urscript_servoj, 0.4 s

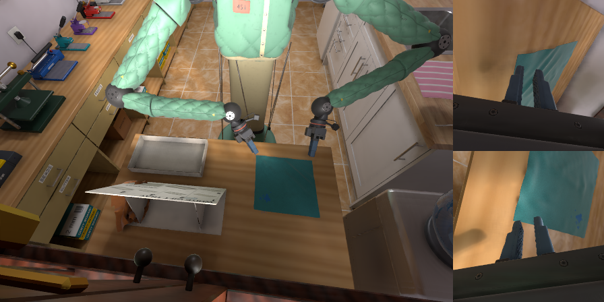R joints 45 40 -90 128 16 -56 153, 510 48 46, 41 53 -74, 66 38 65, 18. L joints 3 69 -51 135 -8 -56 -10, 503 305 41, 73 -9 -68, 68 0 73, 16. Torso joints 820. Base. Camera 1025 19 868, -52 -10 -85, -11 99 -5
servoj([0.7857, 0.7002, -1.5711, 2.2358, 0.2737, -0.9712, 2.6629]) # right
rq_move(214) # right
servoj([0.0455, 1.1998, -0.8938, 2.3648, -0.1399, -0.9735, -0.1665]) # left
rq_move(218) # left
set_torso([0.820])
set_base([0.000, 0.000, 0.0000])

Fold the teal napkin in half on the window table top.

servoj([0.9248, 0.6891, -1.6130, 2.2666, 0.4892, -1.0605, 2.5474]) # right
rq_move(200) # right
servoj([0.1702, 1.2198, -0.8941, 2.4115, 0.1867, -1.0921, -0.3016]) # left
rq_move(197) # left
set_base([0.000, 0.000, 0.0004])
